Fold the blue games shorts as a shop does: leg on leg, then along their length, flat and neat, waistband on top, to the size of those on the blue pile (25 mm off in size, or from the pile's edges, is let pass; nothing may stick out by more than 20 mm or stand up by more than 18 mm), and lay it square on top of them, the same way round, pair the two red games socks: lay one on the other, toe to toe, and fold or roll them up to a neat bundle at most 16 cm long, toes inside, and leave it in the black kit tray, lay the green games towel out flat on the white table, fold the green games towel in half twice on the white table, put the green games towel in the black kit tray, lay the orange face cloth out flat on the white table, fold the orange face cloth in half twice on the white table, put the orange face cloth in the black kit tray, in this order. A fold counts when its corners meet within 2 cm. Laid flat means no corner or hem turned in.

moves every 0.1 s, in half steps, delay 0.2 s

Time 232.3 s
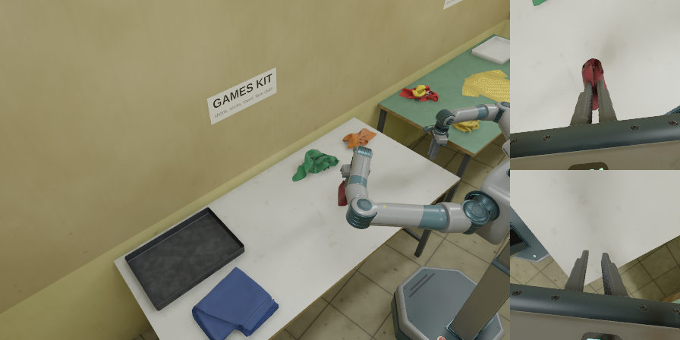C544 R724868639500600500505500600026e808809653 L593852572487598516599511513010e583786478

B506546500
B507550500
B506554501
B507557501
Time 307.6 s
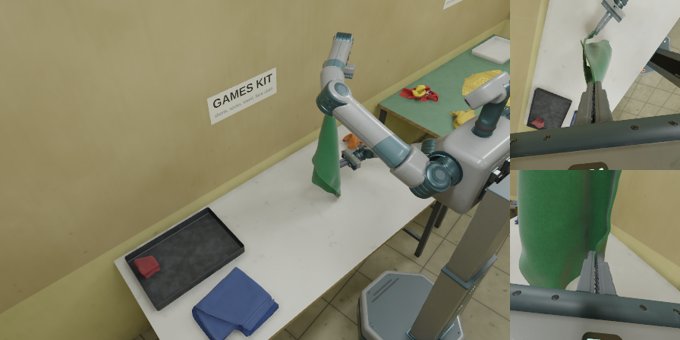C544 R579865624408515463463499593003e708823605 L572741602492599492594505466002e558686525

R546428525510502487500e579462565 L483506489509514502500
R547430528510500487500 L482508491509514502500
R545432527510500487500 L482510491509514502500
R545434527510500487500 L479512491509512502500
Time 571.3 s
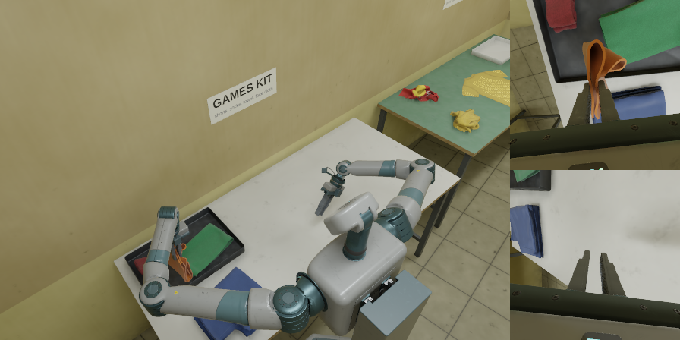C544 R556868546453581464564559550020e662793536 L390847477493600495578509562015e403778395

L424516468
L425518466
L428522466
L431524465500502503500e498502499
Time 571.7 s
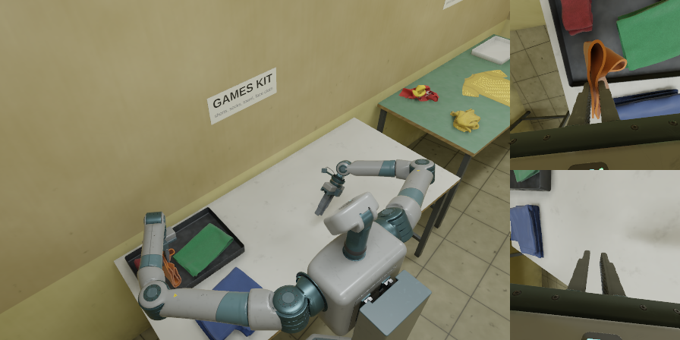C544 R556868546453581464564559550020e662793536 L377850472493600494579509561015e403780393

L432524464
L438522466
L446520469
L461516475
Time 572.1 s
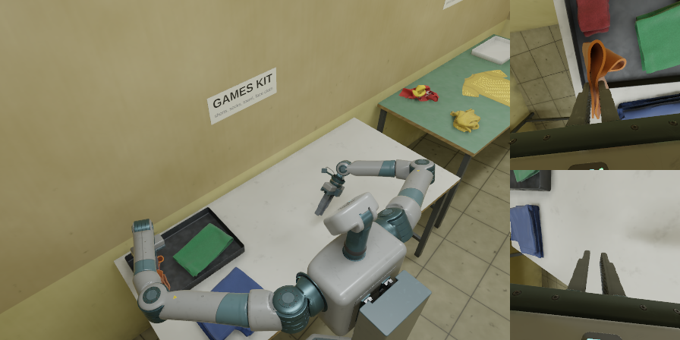C544 R556868546453581464564559550020e663793536 L366853467492600494579510560015e403780391

L473510482
L486504489
hold
hold
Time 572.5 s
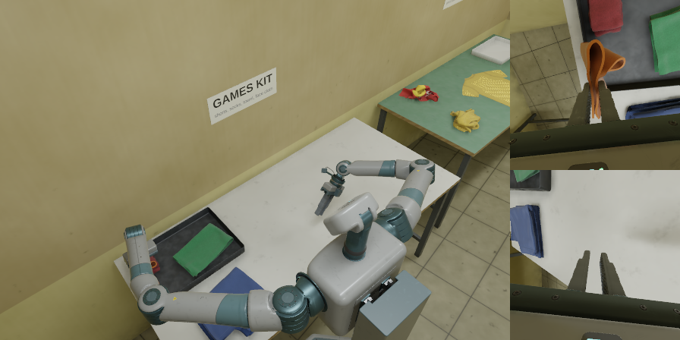C544 R556868546453581464564559550020e663793536 L359856463492599494579510560015e403781390

hold
hold
hold
L504498498
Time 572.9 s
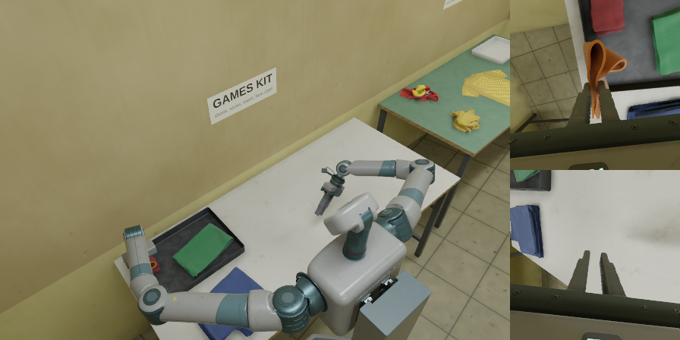C544 R556868546453581464564559550020e663793536 L359857463491599494579510560015e403781390

hold
hold
hold
hold
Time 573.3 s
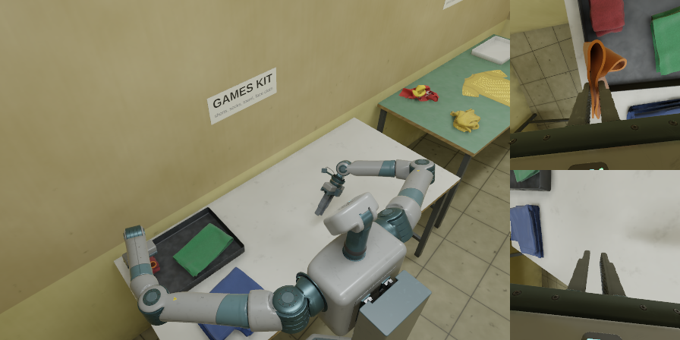C544 R556868546453581464564559550020e663793536 L359857463491599494579510560015e403781390

hold
hold
hold
hold
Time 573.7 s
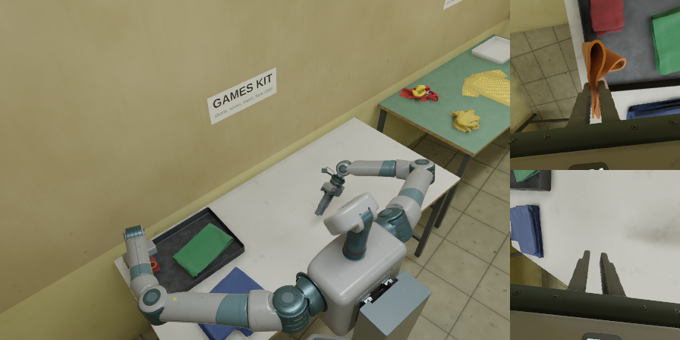C544 R556868546453581464564559550020e663793536 L359857463491599494579510560015e403781390

hold
L500500500498500499500
L498502503497500498500
L494506508494500495500
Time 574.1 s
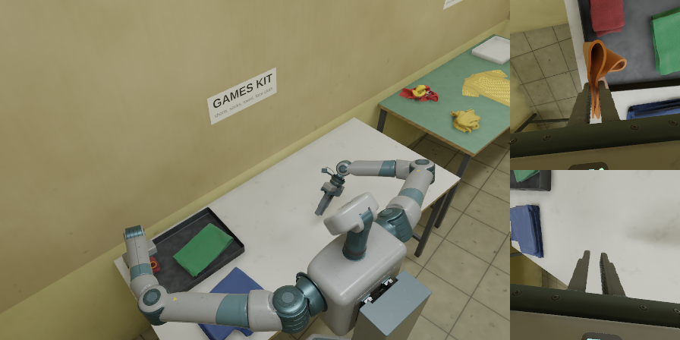C544 R556868546453581464564559550020e663793536 L359857463491599494579510560015e403781390

L493508512492500494500
L491512516490500493500
L490516517489498492500
L490518517486498492500
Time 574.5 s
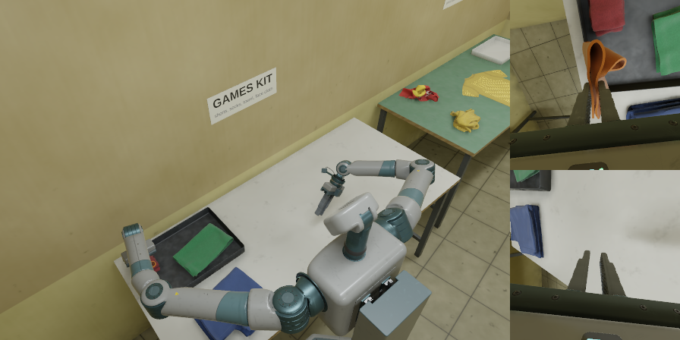C544 R556868546453581464564559550020e663793536 L358858465495599490579510560015e404782398

L491520516486498492500
L492522517486500495500
L495524514488500496500
L498524513490500497500
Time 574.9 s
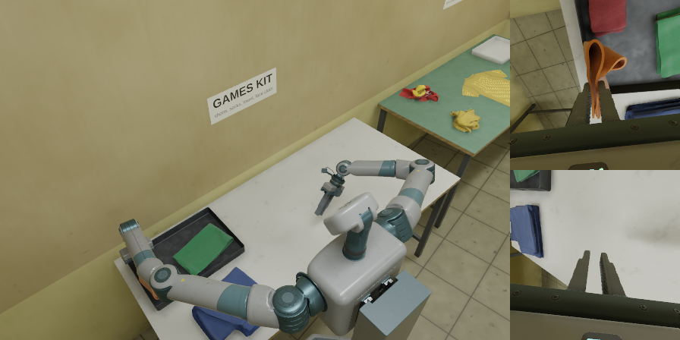C544 R556868546453581464564559550020e663793536 L356862468501599483579510560015e407783410

L504524508490498500500
L511522508490500503500
L517522508492500507500
L521520509494500508500
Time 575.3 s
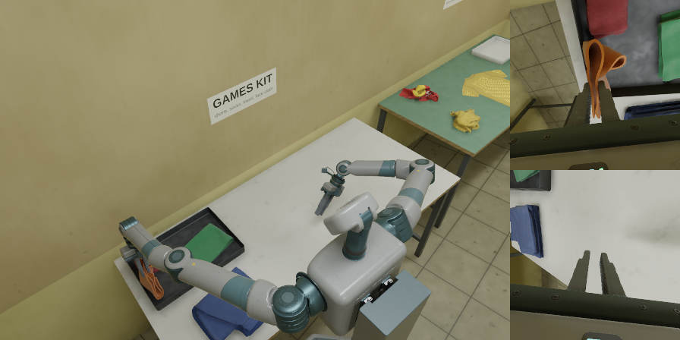C544 R556868546453581464564559550020e663793536 L355866471503597477579512560015e416786429

L522522507494500508500
L524522508494500508500
L526522509494500508500
L524520511494500508500
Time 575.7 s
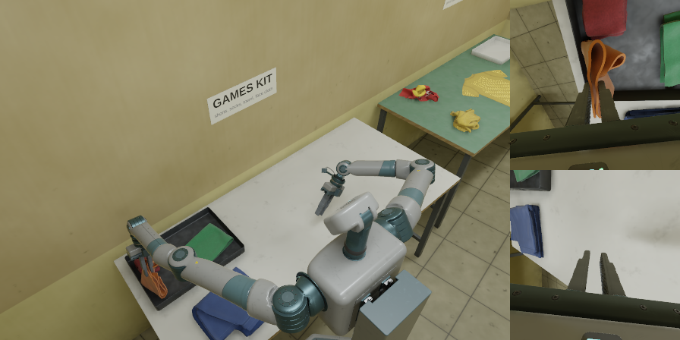C544 R556868546453581464564559550020e663793536 L358871473498596472578519559015e418789432

L521518509495500506500
L516512505496500505500
L513508502498500503500
hold
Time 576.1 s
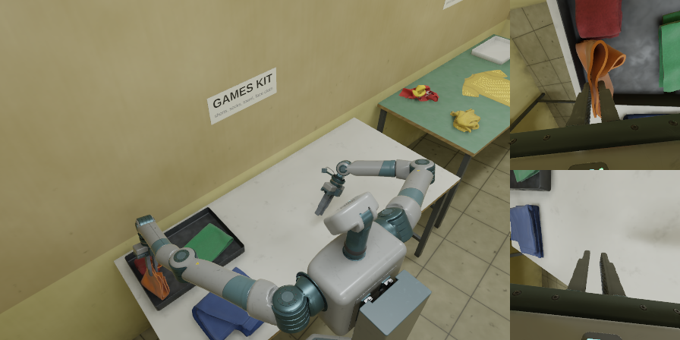C544 R556868546453581464564559550020e663793536 L361874475494595469577524559015e419791432

hold
hold
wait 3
L503496492
hold
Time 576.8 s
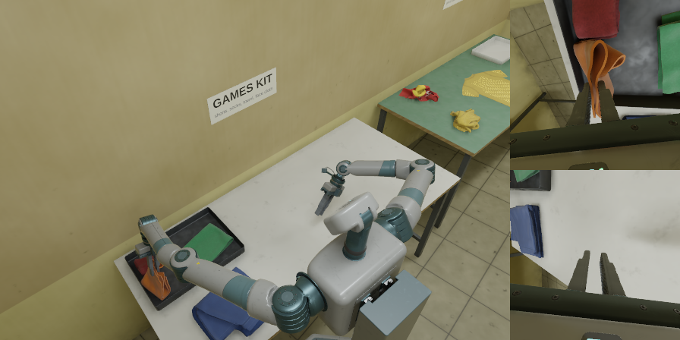C544 R556868546453581464564559550020e663793536 L362875476493595468577525558015e419792432

hold
L504498495
hold
hold
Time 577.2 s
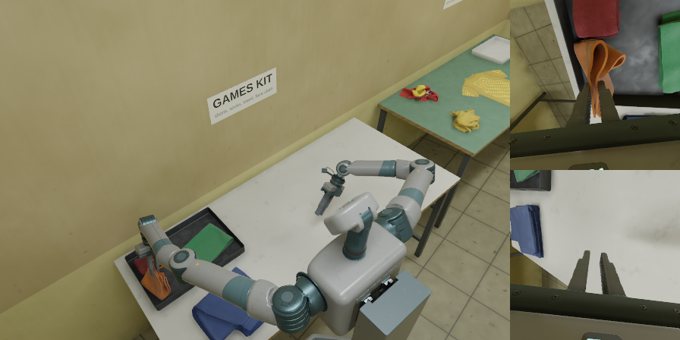C544 R556868546453581464564559550020e663793536 L362875476493595468577525558015e419791431

L504496495
L502492494502500501500
L500486490504500501500
L498482486507502500500
L498478483510502497500
L497476480512502497500
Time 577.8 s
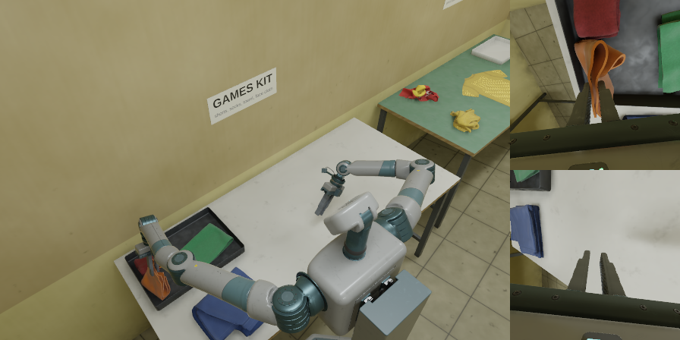C544 R556868546453581464563559550020e663793536 L362874475492595469577525559015e417791429

L495474476515502496500e468480440
L496472472517502498500
L496472469518502499500
L497474465518502499500
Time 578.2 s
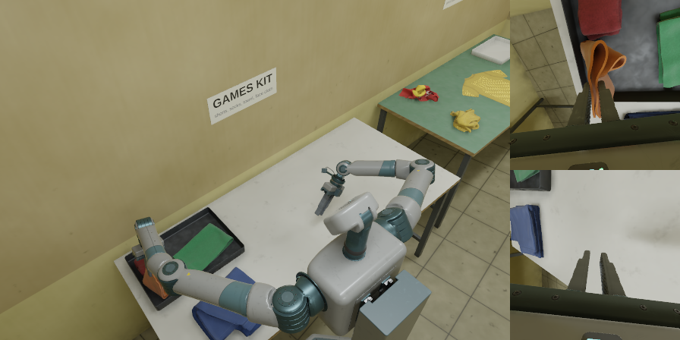C544 R556868546453581464564559550020e663793536 L361870472493597476578520559015e411788419

L497480465518502499500
L497488468518502499500
L499496472514502501500
L500500477512502501500
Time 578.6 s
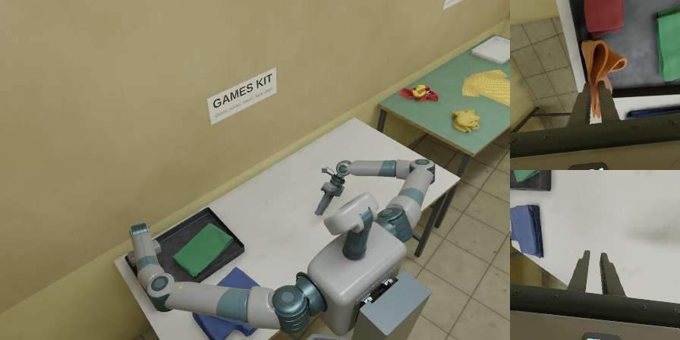C544 R556868546453581464564559550020e663793536 L360866467493599487579514560015e406785403

L502502481
L501502488504500501500
L502504491
L501506496
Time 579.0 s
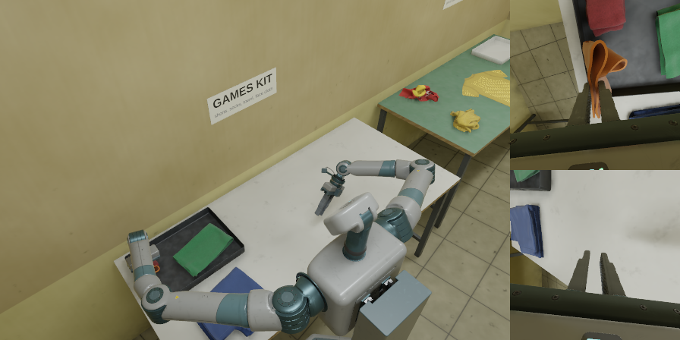C544 R556868546453581464564559550020e663793536 L360867463492599493579511560015e404785393

L501508498
L503508500500500503500
L504510501
L504512501498500503500
